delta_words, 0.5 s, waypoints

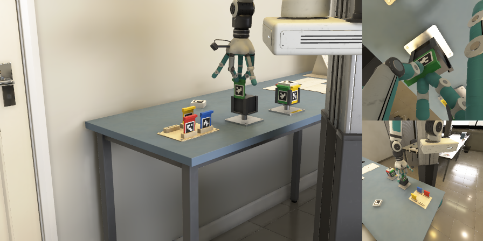R 209 300 1661, -3 100 -1, 72 3 69, 7, tips 0 -12 146, 95 -31 143, 6 10 146, -7 10 146, -95 -31 143. Base. Camera 1292, 0 27 96, 100 2 0

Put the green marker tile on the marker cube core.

R down 9 open 8t500530477i505499497m489475481r512477482l496499497 B500500500
